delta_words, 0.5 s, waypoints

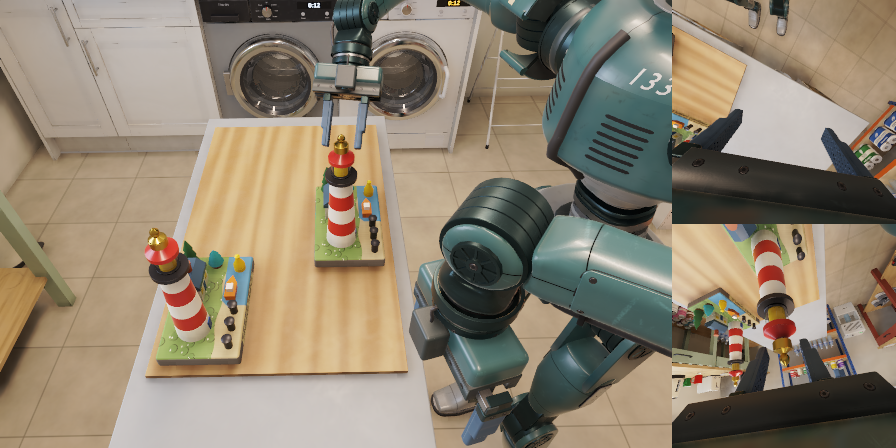R 5 469 647, -12 71 -69, 98 -1 -18, 44. L 108 446 218, 0 100 0, 27 0 -96, 110. Base. Camera 1595, -1 72 69, 100 1 0

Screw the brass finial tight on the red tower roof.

R down 2 near 1 tipaway 28 ccw 26 tipleft 2 L right 0 B499499500
